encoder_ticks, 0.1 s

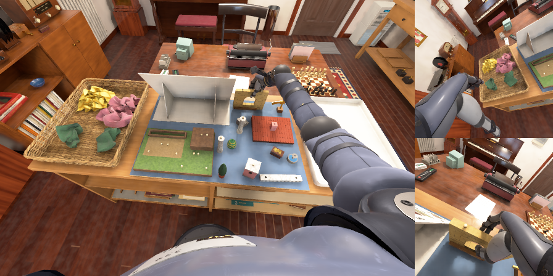R joints 52 28 -27 40 45 -48 13, 739 -378 123, 7 25 -97, 96 -28 -1, 31, tips 16 26 124, 23 71 125, 6 72 125, -10 40 65, -21 39 59. L joints 6 74 39 117 81 -102 17, 398 463 464, 0 0 -100, -100 0 0, 96, tips 15 12 123, 21 -106 124, 4 -106 125, -13 -107 122, -28 -104 102. Torso joints 827. Base. Head -11 56. Camera 120 -14 706, 55 -11 -83, -20 -98 0
2640,2362,1739,2503,2558,1497,2198,31,16,26,124,23,71,125,6,72,125,-10,40,65,-21,39,59,2120,2889,2489,3377,2966,884,2237,96,15,12,123,21,-106,124,4,-106,125,-13,-107,122,-28,-104,102,827,0,0,2048,1917,2686

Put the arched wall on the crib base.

2639,2362,1739,2502,2557,1500,2198,37,15,20,124,23,73,126,6,74,126,-10,40,65,-21,39,59,2120,2889,2489,3377,2967,884,2237,96,15,12,123,21,-106,124,4,-106,125,-13,-107,122,-28,-104,102,827,0,0,2048,1917,2686
